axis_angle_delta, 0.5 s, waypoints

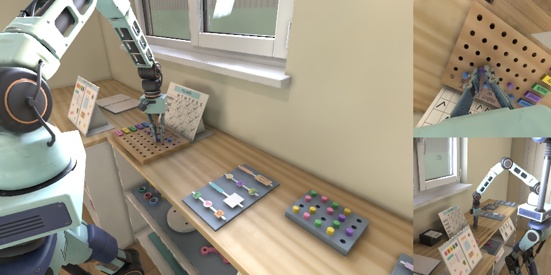R 345 424 807, 0 1 -100, -89 46 0, 14. Base. Camera 204 -481 1281, 33 82 -48, 92 -38 -2

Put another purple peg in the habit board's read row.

position: 0.0 0.0 -0.4; gripper: 2.4
base: 0.0 0.0 0.0
